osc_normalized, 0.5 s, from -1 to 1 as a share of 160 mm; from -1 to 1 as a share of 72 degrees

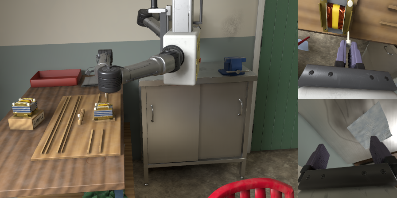R 48 -623 283, 0 0 -100, 0 100 0, 94. L 377 241 171, 0 0 -100, 29 -96 0, 10. Base. Camera -195 1794 703, 20 -92 -35, -98 -21 -2

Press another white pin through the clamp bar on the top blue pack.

[0.000, 0.000, 0.000, 0.000, 0.000, 0.000, -1.00, -0.106, -0.009, -0.152, -0.006, -0.004, 0.000, 1.00, 0.000, 0.000, 0.000]
